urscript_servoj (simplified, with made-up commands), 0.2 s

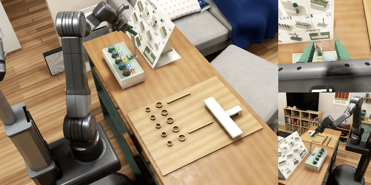R joints -59 37 79 -43 51 83, 518 439 295, 61 -1 -79, -1 -100 0, 48. Torso joints 506. Base. Camera 7 -916 1432, 23 62 -75, 90 -43 -8
servoj([-1.0276, 0.6540, 1.3778, -0.7464, 0.8904, 1.4572])
rq_move(144)
set_torso([0.506])
set_base([0.000, 0.000, 0.0000])

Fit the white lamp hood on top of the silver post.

servoj([-0.9349, 0.6327, 1.4325, -0.7078, 0.8186, 1.3725])
set_base([0.000, 0.000, 0.0002])
